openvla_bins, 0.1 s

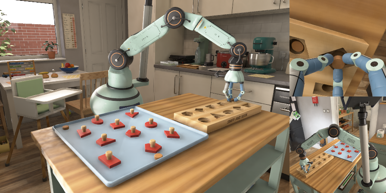R 461 9 1085, 0 97 26, 93 -10 37, 20, tips 0 -17 146, 16 9 146, -16 9 146. Base. Camera 1224, 0 -97 -26

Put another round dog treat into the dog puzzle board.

128 128 128 128 128 128 39 128 125 128 131 129 128 126 129 128 128 128 128
